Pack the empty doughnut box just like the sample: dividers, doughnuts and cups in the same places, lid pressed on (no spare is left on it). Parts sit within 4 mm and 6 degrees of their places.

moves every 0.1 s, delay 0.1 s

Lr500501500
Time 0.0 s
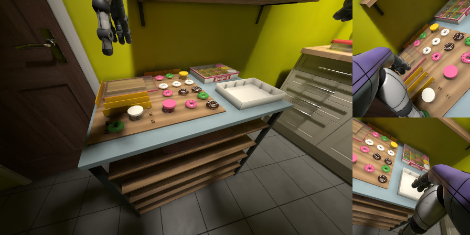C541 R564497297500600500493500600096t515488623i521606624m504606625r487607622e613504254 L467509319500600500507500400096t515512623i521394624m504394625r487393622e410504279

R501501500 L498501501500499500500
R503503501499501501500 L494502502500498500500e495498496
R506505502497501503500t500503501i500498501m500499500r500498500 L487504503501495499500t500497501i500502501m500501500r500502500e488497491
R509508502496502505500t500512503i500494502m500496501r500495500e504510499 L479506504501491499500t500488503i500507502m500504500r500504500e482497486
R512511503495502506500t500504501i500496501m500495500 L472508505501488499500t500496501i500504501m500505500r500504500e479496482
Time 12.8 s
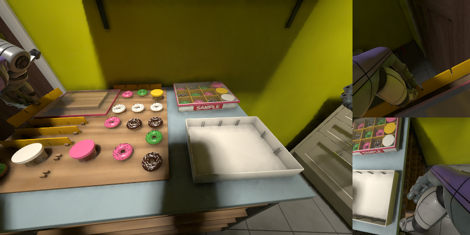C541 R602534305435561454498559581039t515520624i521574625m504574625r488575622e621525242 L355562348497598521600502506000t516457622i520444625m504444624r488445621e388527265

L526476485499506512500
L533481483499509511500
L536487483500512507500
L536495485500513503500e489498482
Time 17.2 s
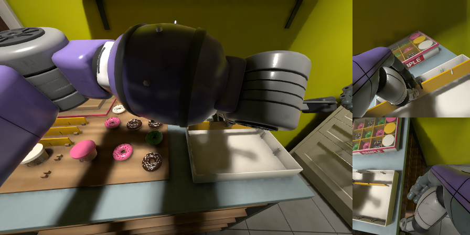C541 R602535305435561454498559581039t515520624i521574625m504574625r488575622e621525242 L534559313520597517502517401000t516457622i521444624m505444624r488445621e450515293

hold
hold
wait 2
L499500500500501499500
L498502500
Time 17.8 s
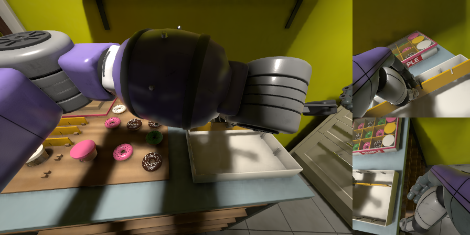C541 R602535305435561454498559581039t515520624i521574625m504574625r488575622e621525242 L534559313520596517502517401000t516457622i521444624m505444624r488445621e450516293

L498503499499501498500
L499504499
L500504500
L500505501
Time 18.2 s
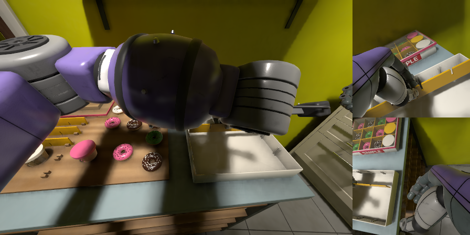C541 R602535305435561454498559581039t515520624i521574625m504574625r488575622e621525242 L534561313522596516501516401000t516457622i521444624m505444624r488445621e449517294

L500504500
L500504500
L500503500
hold
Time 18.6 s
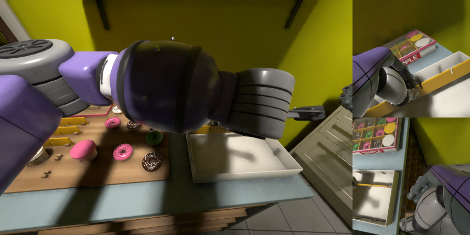C541 R602535305435561454498559581039t515520624i521574625m504574625r488575622e621525242 L534562313522596516501516401000t516457622i521444624m505444624r488445621e449518294

hold
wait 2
L499501500
L499502500
L499503499
